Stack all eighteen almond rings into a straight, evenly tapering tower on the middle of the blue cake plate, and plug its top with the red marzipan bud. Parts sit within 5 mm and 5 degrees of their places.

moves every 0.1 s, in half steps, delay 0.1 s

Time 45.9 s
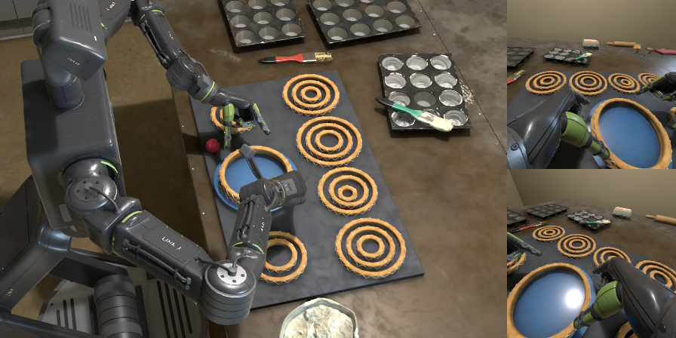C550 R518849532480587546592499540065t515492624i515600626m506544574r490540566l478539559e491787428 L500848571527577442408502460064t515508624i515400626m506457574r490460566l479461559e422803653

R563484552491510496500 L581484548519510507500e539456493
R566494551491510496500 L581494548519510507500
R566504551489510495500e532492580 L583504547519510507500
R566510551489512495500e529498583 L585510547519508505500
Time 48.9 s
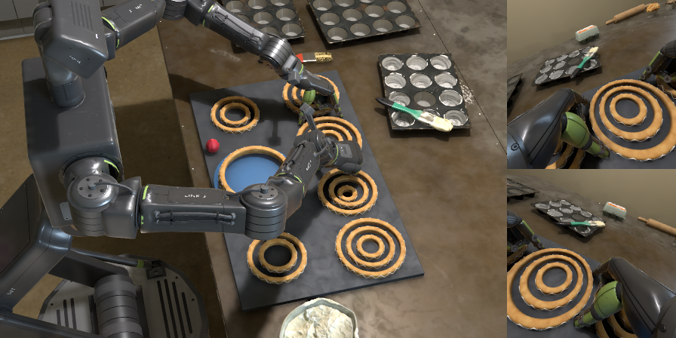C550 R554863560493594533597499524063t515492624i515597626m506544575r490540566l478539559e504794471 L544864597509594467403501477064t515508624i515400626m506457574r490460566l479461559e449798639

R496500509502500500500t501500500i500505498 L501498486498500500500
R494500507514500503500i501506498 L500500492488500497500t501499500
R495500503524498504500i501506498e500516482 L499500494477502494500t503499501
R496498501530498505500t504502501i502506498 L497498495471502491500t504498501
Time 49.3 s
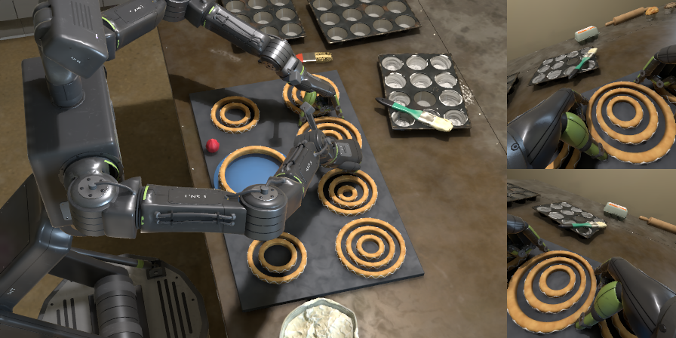C550 R554863562491591540597499523067t512490623i514600625m506544575r490540566l478539559e504796470 L545864595510591460403500477067t512510623i514399625m506457574r490460566l479461559e448800639

R496494501531498508500i502506498 L497492497471500491500t505497501i502499500
R496482501531500508500t505504501 L499482498471500491500t504498501i502500500
R496468499529500507500t506504501 L500470498471500491500t503494502i501506502m500500499r500500498l500500499
R494460501520500503500i502504499 L499460496481500495500i501508502m500500497r500500497l500500497
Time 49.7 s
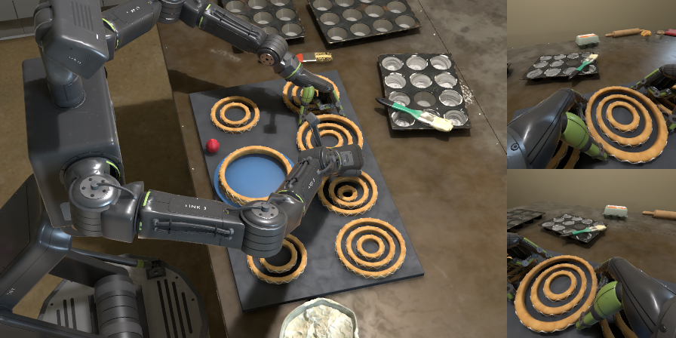C550 R554861562487582556597499523067t512491624i514603625m506544575r490540566l478539559e503799464 L545862596514582444403501476068t512509624i514397624m506457574r490460566l479461559e445803641

R493460502t507503502 L499458494t503496502i501505502e499484504
R495472503i502502499 L498470491t504495502i502506502m500500497r500500497l501500497
R497486503t505505502i501500500 Lt504496502i501504502m500500497l500499498
Rt502509502i499494502m500500498r500501498l501500499 Lr500499498
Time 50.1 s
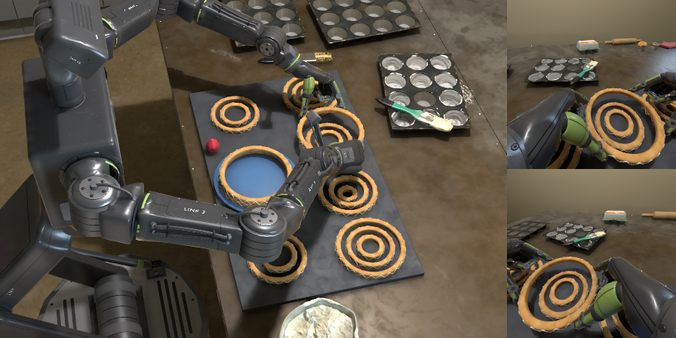C550 R553855561487579560597498524069t513491624i516606623m506544575r490540566l478539559e503798460 L545855596515579440403501476066t511509624i514398625m506456570r490460562l479461556e443801643

Rt502507502m500500497r500500497l501501498 Lt505496502i501506502m500500498
R495492503t503505501i499496501m500500497r500500497 L498494491r500499498l500499499
R484480496t505505501i501495501m500500497r500500497l500501498 L487482485t504494502m500500498
R470470487t505507502i501495502m500500497l500500498 L475472475t503494502
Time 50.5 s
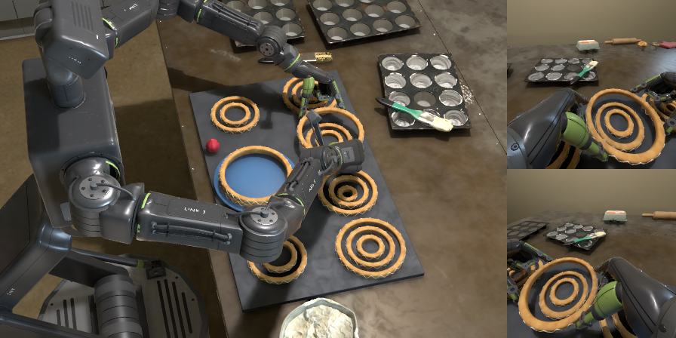C550 R552854561487579560597499523067t511492624i514603624m506544571r490540563l479540557e502797459 L544854595515578440403500476067t512510624i513399625m506456568r490459560l478459554e442800643

R448470469i501497501m500500497r500501498l500500498e491488451 L454468460
R429478454t505507502i501499501r500501498 L435472447
R416482447i501496501 L420478440
R410486445m500500499 L415484436
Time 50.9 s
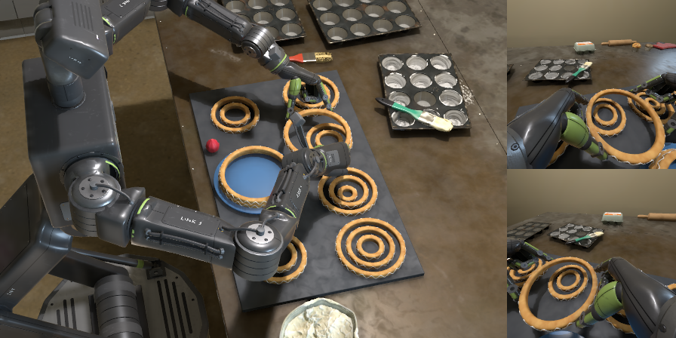C550 R539849552487579561597498523065t512493624i514604624m506544568r490541561l479540555e499797445 L532849587515579440403501476066t512509624i514400625m506456567r490459560l478459554e435797648

R411490443t505506502i501495502e470504429 L411490435
R413492444501498502500i501497501l500501499 L409494435
R413496444t504506501i501499500 L411496433
R414498448 L416496432
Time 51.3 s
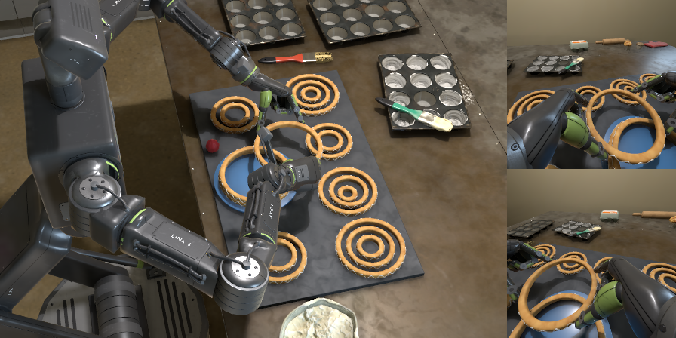C550 R524848541487578561597498523066t512492624i514603625m506544568r490541560l478540555e494798433 L515848576516579440403501476066t512509624i514400625m506456567r490459560l478459554e429800651

R422504455t504505501i501498501m500500501l500499501 L424504440e489518502
R433512463t505504501i501498501r500500501 L436514450
R452518476t505503501i501498501m500500502l501499502e479510476 L456520463
R472516489t505504502i501496502r500500502 L473518475
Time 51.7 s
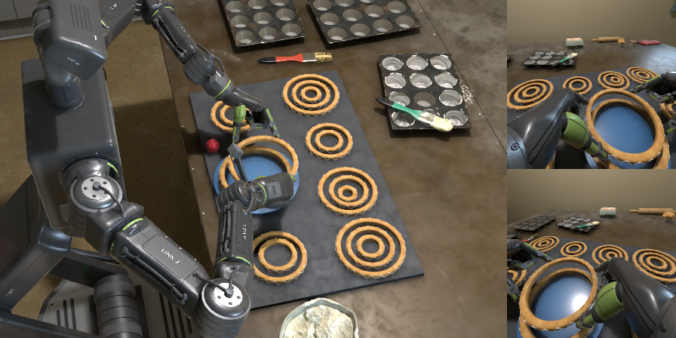C550 R509850531487578561597498523066t511493624i514604624m506544569r490541561l478540555e485801422 L501850565516579440403501476066t511509624i513399625m506456567r490459560l478459554e426804651

R486508499r500500501 L487510485
Ri502498501
Ri502497501
Rt506504501i502498501
Rt507506501i502496501 L496498493t506495502r500499499l501500499
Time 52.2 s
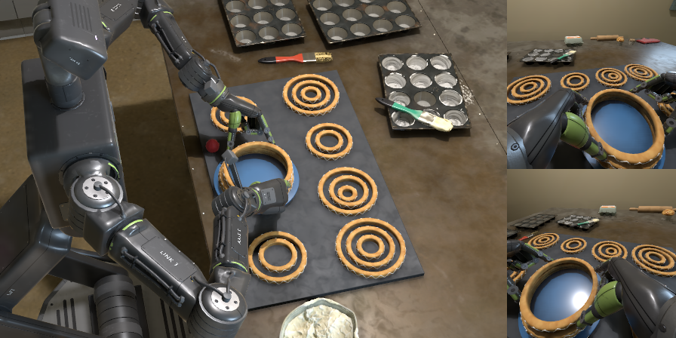C550 R507852530486578561597499523066t511493624i513604624m506544570r490541562l479540556e483802420 L499853564516579440403501476066t511509624i513399625m506456567r490459560l478459554e426807651

R493500504t506505501i502497501m500500499r500500499l500500499 L494498492
R492502506t506504501i502498501 L494500492
R492504506t505503501m500500501r499500500l500501500 L496504493
R493504504i501498501r500500501l500500501 L496504493
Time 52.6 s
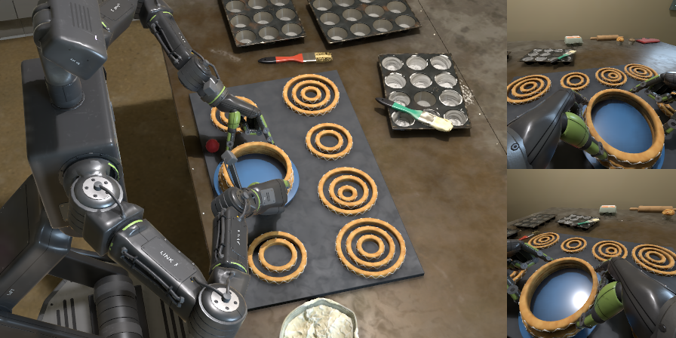C550 R506853530486578561597499524066t511493624i513605624m506544569r490541561l479540556e483802420 L498853564515579440403501476066t512509624i513399625m506456567r490458559l479459553e425807651

Rt506504502i502496502 L498502493
Rt504504502i501496502 L497500495t503496501i501504501
R499498498t501502500i500499500 L496498501t501499500i500501500
R501498488t500499499i500502499m500500499r500500499l500500499 L494496509t500501500i500499500
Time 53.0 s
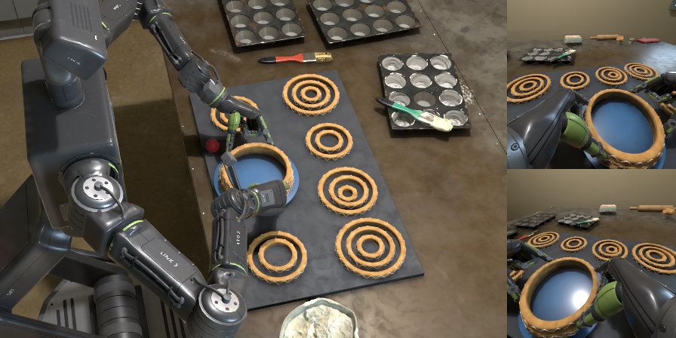C550 R506854530486578561597499523066t511493624i513604624m506544571r490541562l479540557e483803420 L498854564515579440403501476066t512509624i513399625m506456567r490458559l479459553e425808651

R504496484t499497499i500503499 L493494513t500503499i500497499
R501494486t499493499m500499500r499500500 L494494515i500496499m500500501r500500501l500500501
R500494492t502495499i501503499m500500502r500500502l500500502 Lt501502499i501497499m500500504r500502503l500501502
Rt503498500m500500503r500500502 Lt503501500i502498500m500500506r500502503l501502503
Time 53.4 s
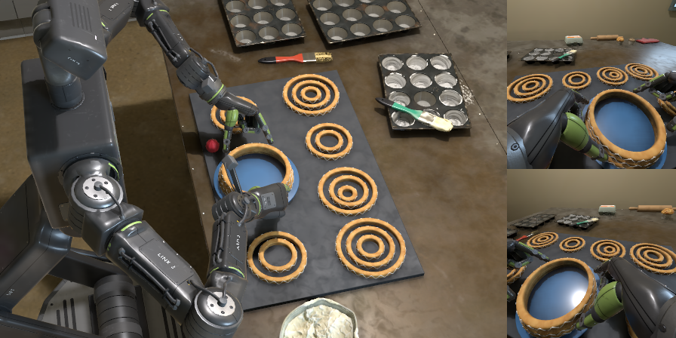C550 R507853527486578561597499524070t511489623i513604624m506544570r490541562l478540556e481802417 L497853566515578440403501476070t512511623i513397624m506456567r490458559l479459553e422806652

R500498498t503500501i501501500m500500503r500500502l501499502 Lm500500505r500502503l500502503
Ri501502499r500500502l500500502 Lm500500503r500501503l500501503
Rl500500502 Lm500500502
Rt501501501m500500501l500500501 Lr500500502
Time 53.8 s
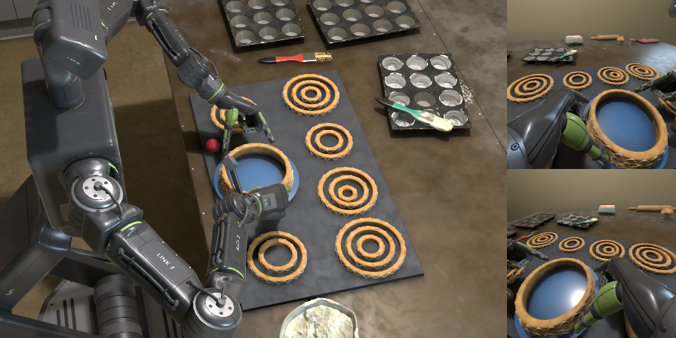C550 R507853527486578561597499524072t514487623i515604624m506543573r490541564l479539558e481801417 L497853567515578440403501476071t515512623i515395624m506457573r490461563l479461557e422806652

Rr500499501 L498498501l500500501
Lr500499501l500500501
L498498501r500499501
hold
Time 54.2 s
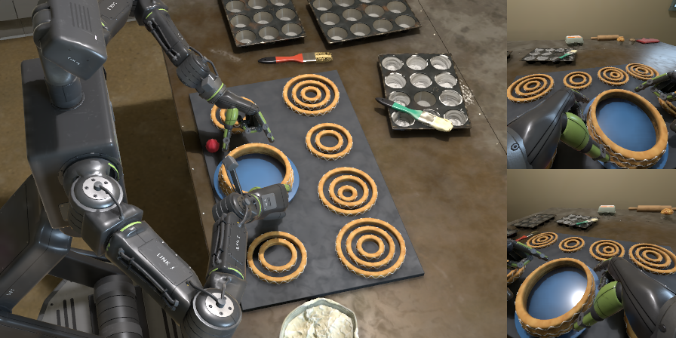C550 R507853527486578561597499524071t515489623i515605623m506543574r490540566l478539559e481801417 L497853567515578440403501476072t515512623i515395624m506457574r490460565l478461559e422806652

hold
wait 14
R500486498 L501486496
R507472496 L508472492
R524464485496500499500 L523462481502500499500
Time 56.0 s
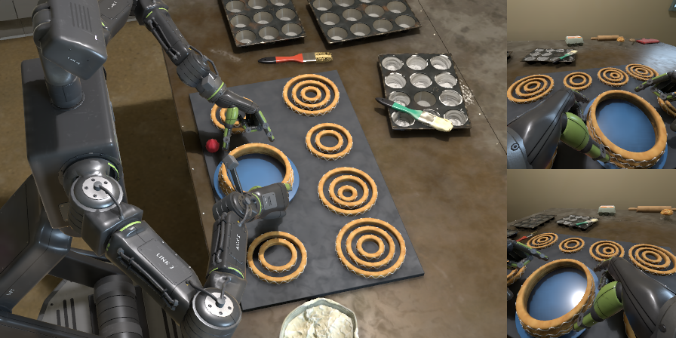C550 R508851526486578561597499524071t515488623i515605623m506543574r490540566l478539559e481800416 L498851566515578440403501476072t515512623i515395624m506457574r490460566l478461559e423805652

R542464471494500499500t500504501i500496502 L540462469t500496501i500504501
R560470457490500498500 L558468454504500501500e582488466
R571480445488500497500 L571478445508500502500e595488455
R578488443486500497500 L574488440508500502500e596494443
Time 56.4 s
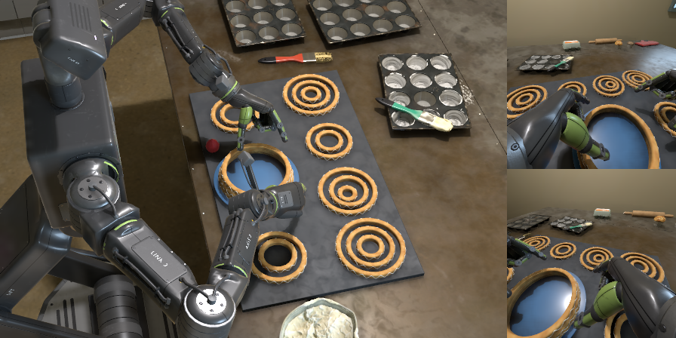C550 R518845519487582556597499524066t515492624i515602625m506543574r490540566l478539559e479794414 L508845559515580442403501477066t515509624i515399625m506457574r490460566l478461559e433804648

R578494443484500496500e497468497 L573496437508500502500e587500439
R578494443485500494500 L575502436508500502500e582502431
R577496445485500494500 L575504436506500499500e578500422
R577502445484500496500 L576508434506498499500e571500420
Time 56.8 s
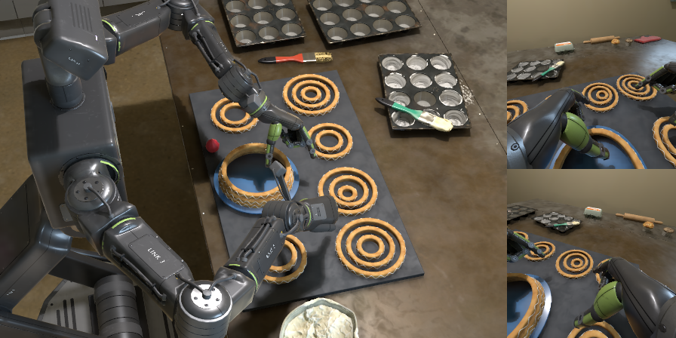C550 R538845505490588546597499524065t515492624i515601625m506543574r490540566l478539559e478787413 L527845544513584447403500477066t515508624i515399625m506457574r490460566l478461559e457803630

R577506446484500496500 L577508436506498499500e566498413
R572512448484500496500 L576512440508500500500
R570516447485500494500 L576514442508500500500
R572518448485500494500 L576518442506500499500
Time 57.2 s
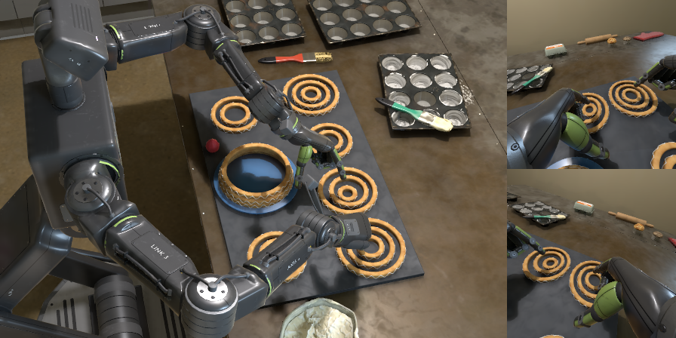C550 R554848492492593536597499524065t515492624i515601625m506543574r490540566l478539559e481786416 L544848530512587452403501477066t515508624i515399625m506457574r490460566l478461559e470803611

R573520452484502496500 L573522444506498501500
R568524457488502497500 L568526450506498499500
R558526463491500496500 L559526459
R542524471 L541526473
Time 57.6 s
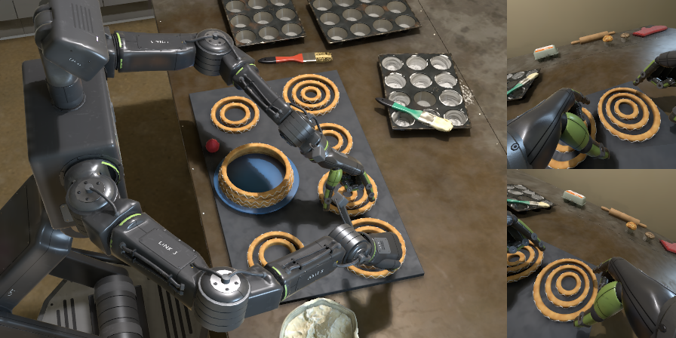C550 R568853483493595529597500524065t515492624i515601625m506543574r490540566l478539559e485788421 L557853520511589455403501477066t515508624i515399625m506457574r490460566l478461559e475804595

R525518481 L524520485e505506454
R508508492 L509510496
R500500500 L502500500
L499498504500500500500
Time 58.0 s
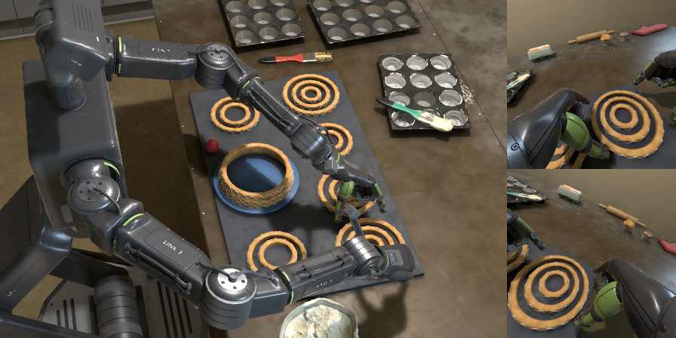C550 R573856479494596528597499524065t515492624i515601625m506543574r490540566l478539559e488791423 L562857516512589455403501477066t515508624i515399625m506457574r490460566l478461559e476805585

hold
hold
L496498501
L496498501
R495496503
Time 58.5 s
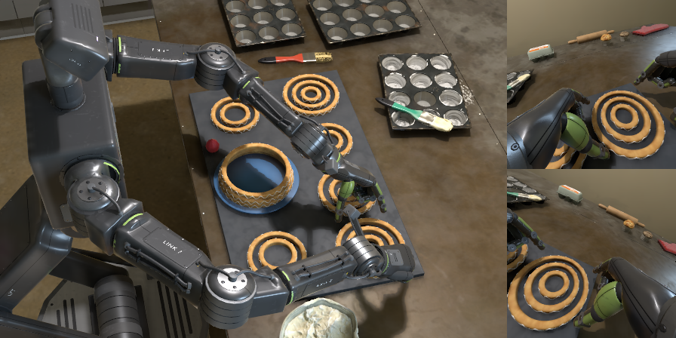C550 R573857479494596528597499524065t515492624i515601625m506543574r490540566l478539559e488791424 L563857516512589455403501477066t515508624i515399625m506457574r490460566l478461559e476805585

hold
hold
hold
R494510501 L500512502
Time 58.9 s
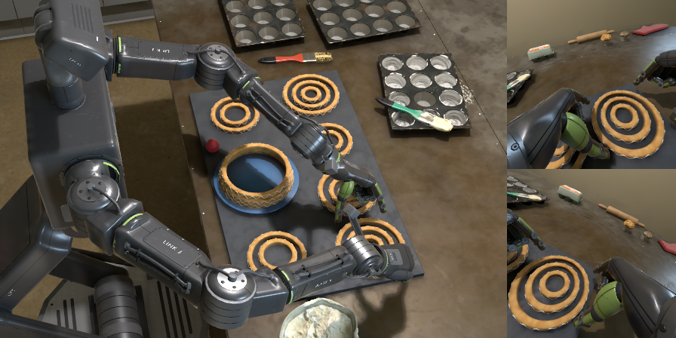C550 R573856480495596528597499524065t515492624i515601625m506543574r490540566l478539559e488791423 L563857516512589455403501477066t515508624i515399625m506457574r490460566l478461559e476805585

R492524498 L501524504
R494528499e503508505 L499526504
R498520501 L499520504
R497512503 L498512501
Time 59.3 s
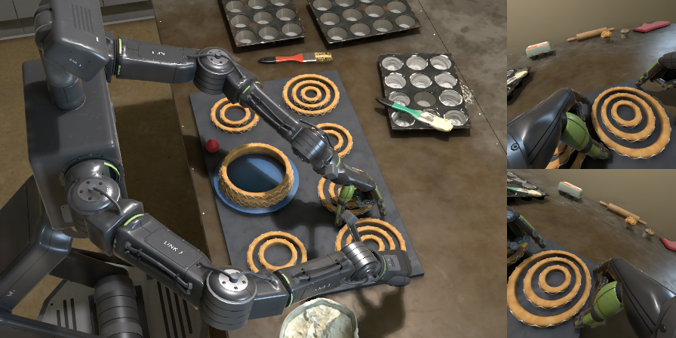C550 R573862479494596528597499524065t515492624i515601625m506543574r490540566l478539559e488793424 L563863517511589455403501477066t515508624i515399625m506457574r490460566l478461559e476808584

R495508505 L498506501
R491504512 L500502492
R491502520 L500500482
R493500519 L500502482
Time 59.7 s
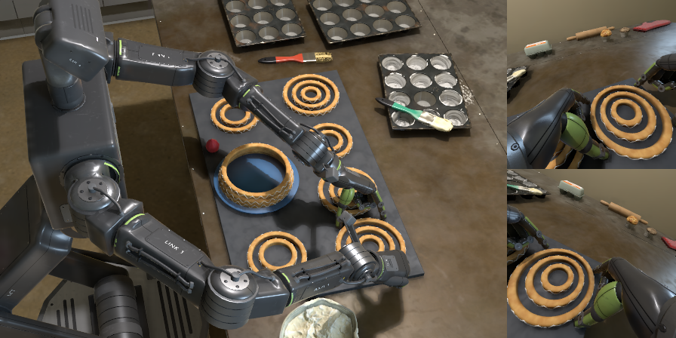C550 R572863481494596528597499524065t514492624i515601625m506543574r490540566l478539559e488793424 L564864515511589455403501477066t515509624i515399625m506457574r490460566l478461559e476809582

R495500511502500500500 L500502490498500500500t500499501
R494500507512500503500t503501501 L499502498488500497500
R495500505523500506500 L498502500477500492500t502496501
R497498503527500507500t505502501 L498498501471500491500t503495502i501501501
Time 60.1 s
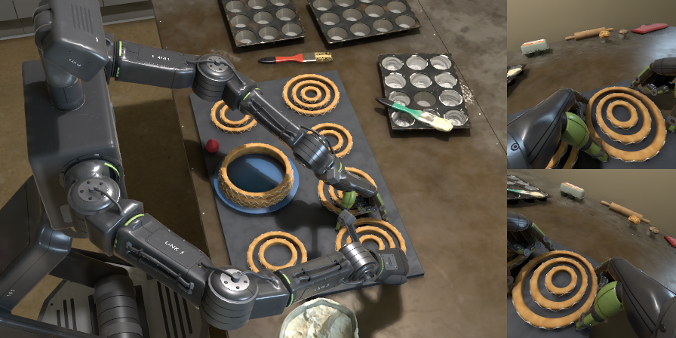C550 R571863482492593535597499524068t513490624i514603625m506543574r490540566l478539559e488795424 L564864514513585448403501477069t513511623i514398624m506457574r490460566l478461559e475811582

R497492503529500507500i502498501 L496494501471500491500e491520529
R496480501530500505500t505503501 L495482503471500491500t504494502
R496470499530500505500t504504501i502498501 L495472503471500493500t505494502i502503501l500499501
R498460501t502508502i501494502m500500498r500500499l501500499 L496460501481500495500t503494502i501504501l500499500
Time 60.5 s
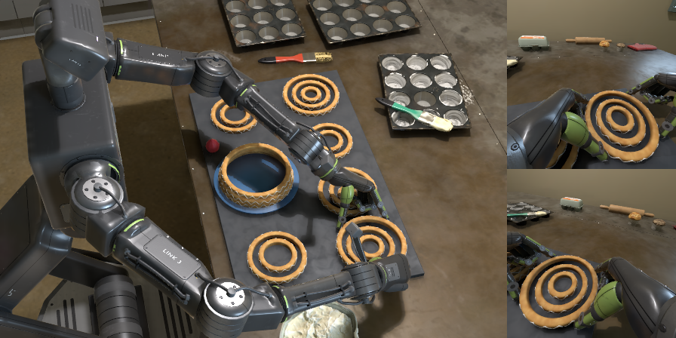C550 R571861482489585551597499523068t514491624i514604624m506543574r490540566l478539559e486800422 L564862514516573434403501477068t513510623i514396624m506457574r490460566l479461559e474814588

R499458506508498502500t500508502i500493502m500500497r500500497l501500497 L497456497t502492503i500506502m500500497r500500497l500499498
R499468506m500500497 L497468497t501494502i500505502
R497486505t502506502m500500497r500500497l500500497 Lt502496501i500504501m500500497l500500497
Rm500500497r500500497 L497494497498500500500i501506502m500500497r499499498
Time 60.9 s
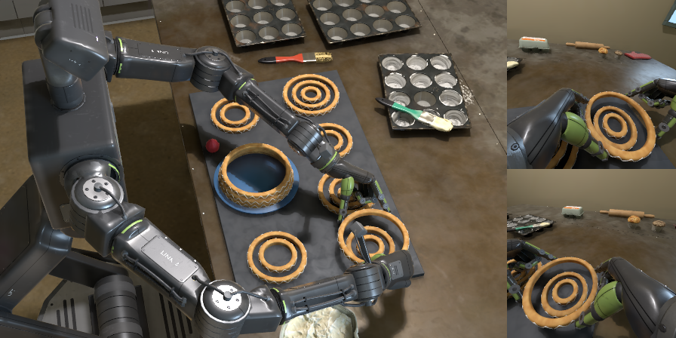C550 R572855482487582556597499524066t512492624i514603624m506543571r490540563l479539557e485800421 L564856514517570430403501477067t512509624i514397624m506457571r491460563l478460557e473814592

Lt503494502r499499498l501500498
R494494507m500500497r500501498l500501498 L494492499m500500497r500499498
R484484517 L484482508t503494502i501503501r500500498l500499499
R469476527 L471470518t503493502
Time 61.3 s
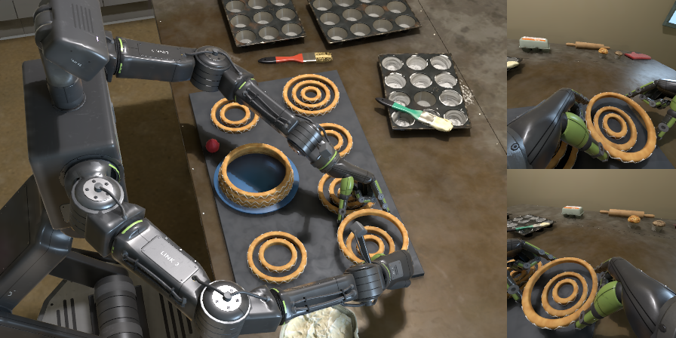C550 R571854483487582556597499524067t512491624i513603624m506543567r490541560l479540554e485799420 L563855515518569430403501476067t512509624i514398625m506457568r490459561l479460555e473814594

R448472543e488468481 L449468531i501504501l500500499
R431474557e483462477 L430472543r500499499e475498578
R416476566 L417478552m500499499
R411480571t505506502i502495502m500501500r499501499 L413482555
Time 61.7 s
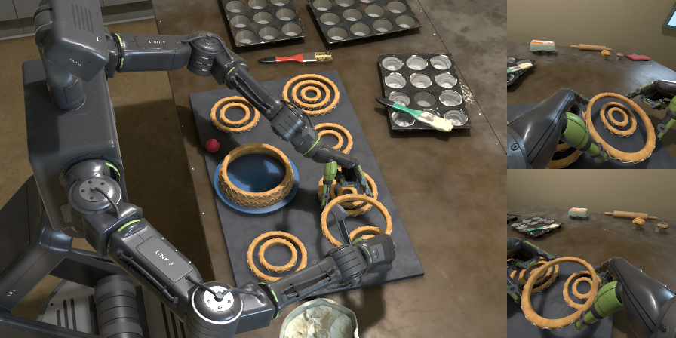C550 R558849492487582556597499524066t511492624i513603624m506543567r490541560l479540554e481792415 L550849524518569430403501476067t512510624i514399625m506456567r490458560l478460554e467814610

R410482573 L410484557
R410484573 L410484557
R406488572 L410488557e440498576
R405490570 L408494558e435494573
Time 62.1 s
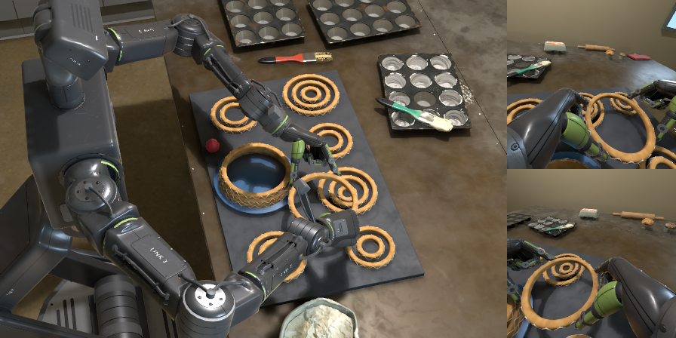C550 R542847505487582556597499523067t511491624i513602625m506544567r490542559l478540554e479788414 L534847536518569430403501476068t511510623i513399625m506456566r490458559l478460554e458816624

R407488570 L410494558e430492569
R409488571 L412494559e422492566
R411490571 L412496559e418488560
R415492572 L412498557e413484555
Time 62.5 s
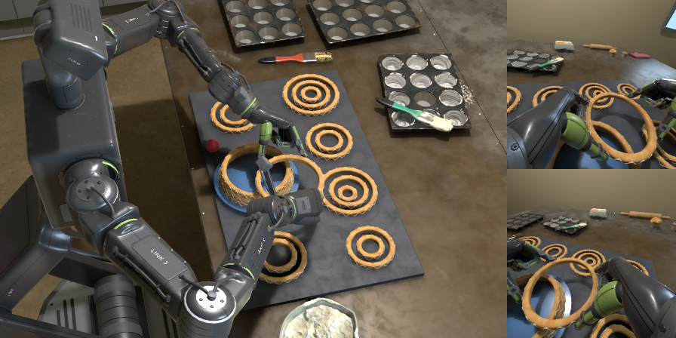C550 R523846518488582556597499523067t512491624i513602625m506544567r490542559l478540554e479791414 L516847550518569430403501476068t511510623i514399625m506456566r490458559l478460554e442814640

R425500564 L422504551e417484546
R435508554 L434508544e426484536
R452514538t505508502i501496501l500501500 L452510528
R469514525 L470510513
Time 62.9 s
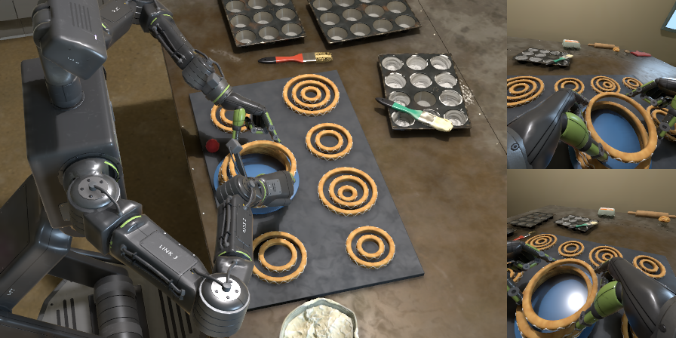C550 R509847530487582556597499524067t512491624i513602625m506544567r490542559l478540554e485795421 L501848562518569430403501476067t512510623i513399625m506456566r490458559l478460554e424811650

R483510512 L485506501
hold
R495498505t505507502i501499500
Rt505506502i501500500m500500501r500500501l501499501
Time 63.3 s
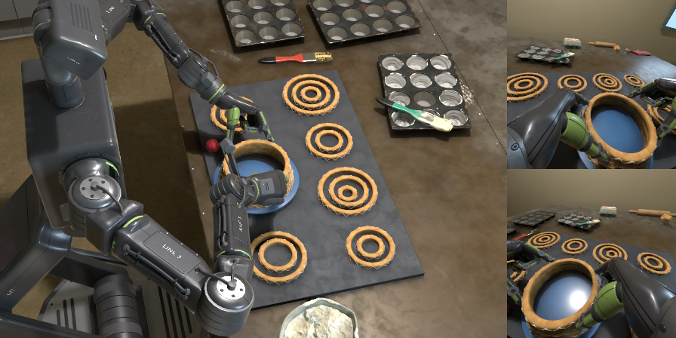C550 R506849532487582556597499523068t512490623i513601625m506544567r490542559l478541554e487798423 L499850563518569430403501476068t512510623i513399625m506456566r490458559l478460554e420811652

Rt505505502i502501500m500500502r500499502l501499502
R497500503t504505502m500499503r500499503 L498498493
R498504501m500499503l500500502 L498502493
R498508501t505508502i502498501 L498504493
R498506501t505509502i502497501m500500499r500500499l501500500 L498504493
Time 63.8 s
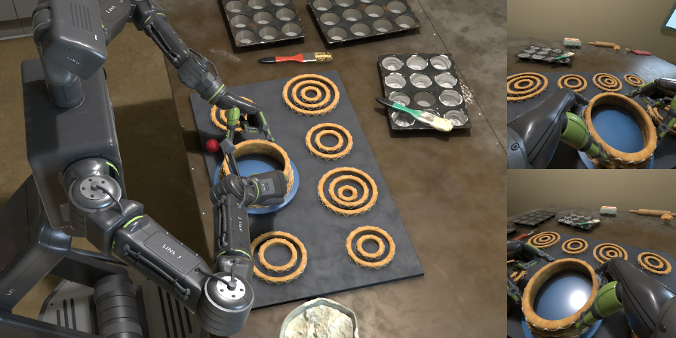C550 R506849532487582556597499524068t512490623i513602625m506543570r490541562l479540556e487798423 L499850563518569430403501476067t512510623i513399625m506456566r490458559l478460554e420811652

R498502501i502496501m500501498r500501498l501500498
Rt503506502i501496501m500500498l500500499 Lt503494502i501501501
R499498496t501501501i500498501m500500501r500500501 L496498501t500498500i500501500
R501496488t500499500i500501500l500500501 L494496509t500501500i500499500
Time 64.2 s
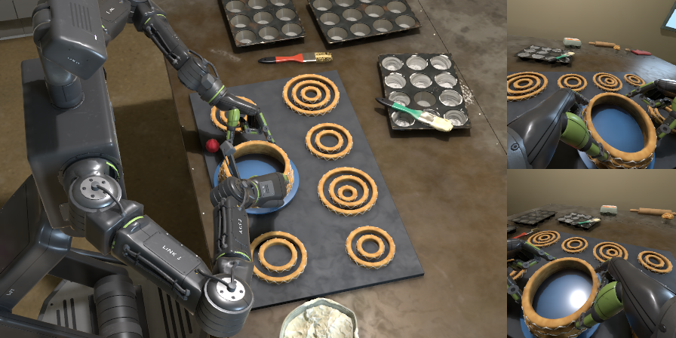C550 R506851531487582556597499524067t512491624i513603624m506544568r490541560l478540555e486799422 L499851563518569430403501476068t512510624i514398625m506456566r490458559l478460554e419811652

R500494484t500496499i500503499l500500501 L493494513t499504499i500498500
R500494484t500495498m500500501r500500501l500500501 L495492513t500505499m500500501r500500501l500500501
Rt501497499i501502499m500500503r500500502l500500502 Lt501502499i501498499m500501504r500500502l500500502
Rt502499500m500500503 Lt502500500i501498499m500501505r500500503l500500503
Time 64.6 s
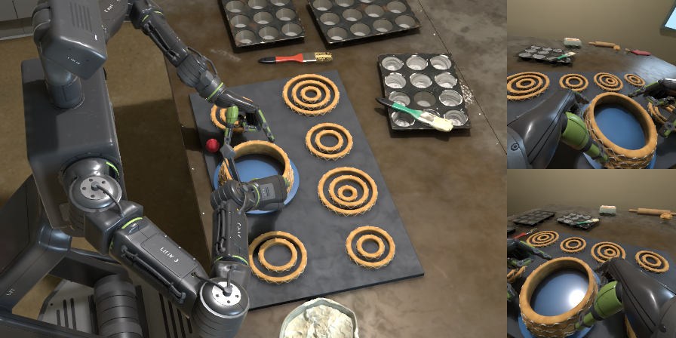C550 R506850529487582556597499524070t513489623i513604624m506544570r490541562l478540556e484798420 L498851566517569430403501477071t512512623i514397624m506456567r490458560l478460554e417810653

Rm500500503r500500502 L498498500i501497499m500500505
Ri501503499r500500502l501500501 Lm500500504r500500502
Ri501504499 Lt501500501r500500502l500500502
Rr500499501
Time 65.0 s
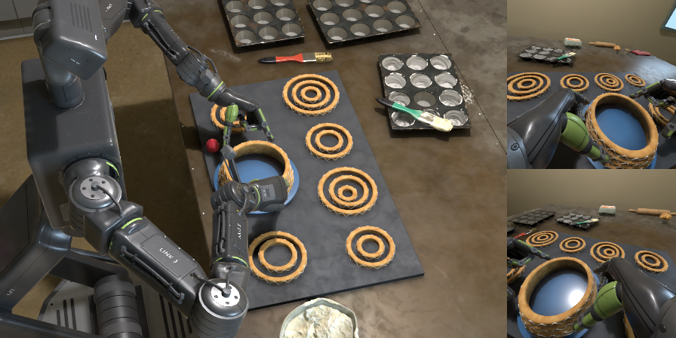C550 R507850528487582556597499524070t514487623i515602625m506543574r490541565l478540558e484798420 L498850566517569430403501477070t514513623i515398625m506456573r490458563l478460557e417809653

R499498498r500499501l500499501
R499498496 Lr500501501
Ll501501501
Lr500501501
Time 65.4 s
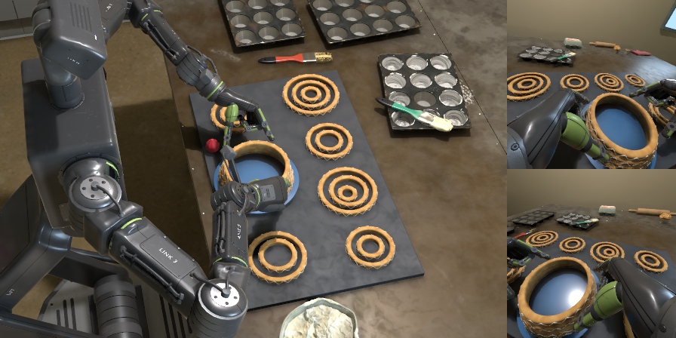C550 R507850528487582556597499524072t514488623i515606624m506543574r490540566l478539559e484798420 L498850566517569430403501477070t515512623i515397625m506457574r490458564l478460559e417809653

Lr500501501
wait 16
R501486504 L501486502
R503472511 L504472509
R511460529498500500500 L514460528502500500500
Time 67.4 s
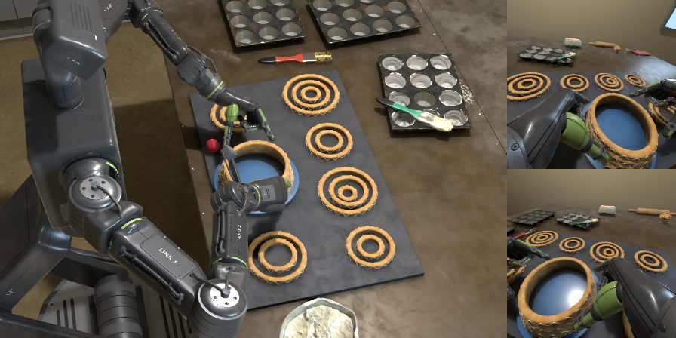C550 R507849528487582556597499524072t514488623i515606624m506543574r490540566l478539559e484798420 L498849566517569430403501477070t515512623i515397625m506457574r490460566l479461560e417809653

R523458551496500499500t501505501i500496501 L524456547506500501500t500494502i500502501
R534466572494500499500r500500499e554474577 L535462568510500502500t500496501i500501500
R541478586492500498500r500501500e556476592 L542472582514500503500i500501500
R544488591493500496500e550482600 L545484587516500504500
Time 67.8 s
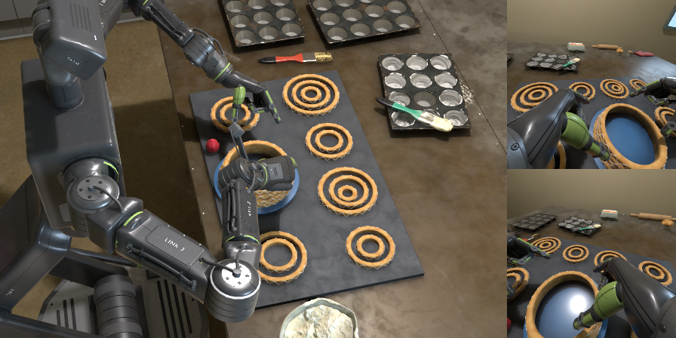C550 R513841541487584553597499524065t515492624i515602625m506543574r490540566l478539559e495792436 L504841578517573434403501477065t515508624i515399625m506457574r490460566l479461560e415799655

R546494591493502496500 L545492585516500502500
R544498591493502496500 L543502585516500502500
R542500590493500496500 L543508586516500504500
R538506591492500498500r500499500e518496605 L541512586516500504500
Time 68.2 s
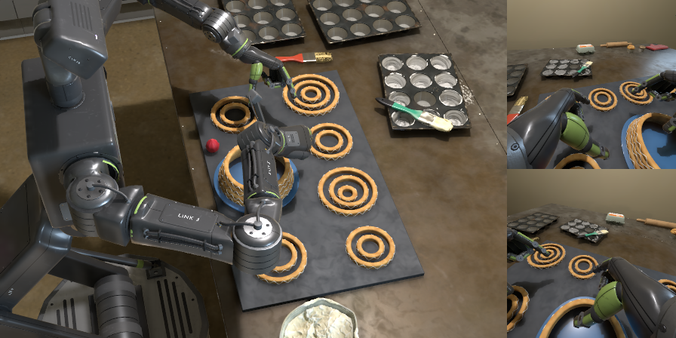C550 R522841558489587549597499524065t515493624i515602625m506543574r490541566l478539559e501790452 L513841595515579441403501477066t515508624i515399625m506457574r490460566l479461560e415796655

R536512591494500499500e511498608 L541512586516500504500e522496495
R539516587495500497500 L541514584517500504500e526492494
R541520584493502496500 L542516582518498502500
R541526586493502496500 L541522578516498502500
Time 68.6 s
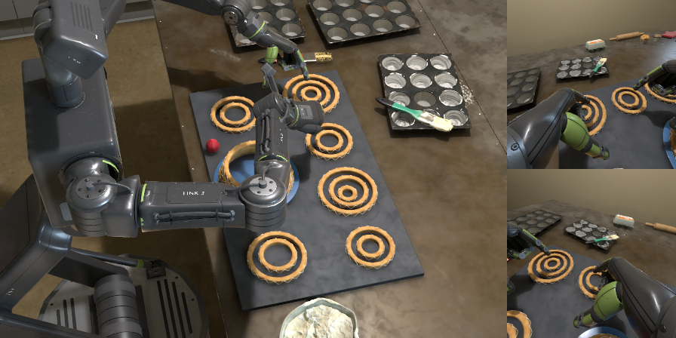C550 R531843579489589544597499524065t515493624i515602625m506543574r490540566l478539559e504790475 L523844615512586450403500477066t515508624i515399625m506457574r490460566l479461560e420795654

R541528588493500496500 L540526580516500504500
R537532577495500497500e467542603 L536532571514500503500
R533538561e462554588 L530534557510500500500
R524538537499502498500e466552566 L522532538506498499500
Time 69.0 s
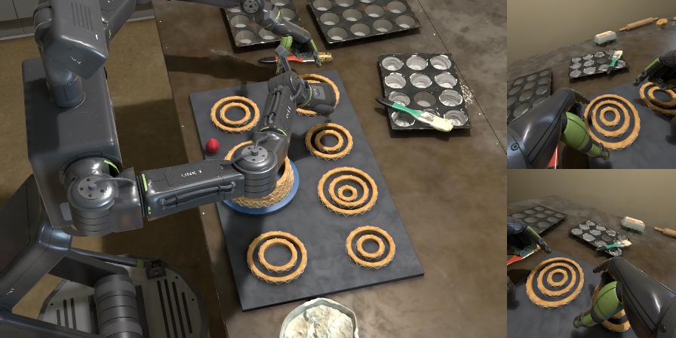C550 R540850597491592539597500524065t515493624i515602625m506543574r490540566l478539559e499796498 L532851633510591460403500477066t515508624i515399625m506457574r490460566l479461560e427797652

R514534518 L511530521
R507520504 L504516507
hold
hold
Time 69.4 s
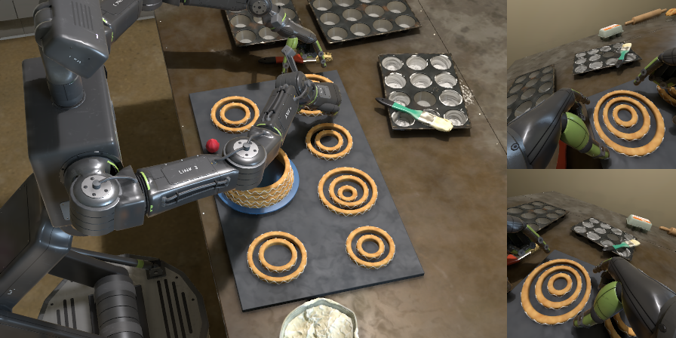C550 R543857603491592538597499524065t515493624i515602625m506543574r490540566l478539559e494803508 L535857639510592462403501476066t515508624i515399625m506457574r490460566l479461560e431800650

hold
hold
hold
R499498496 L499494498
hold
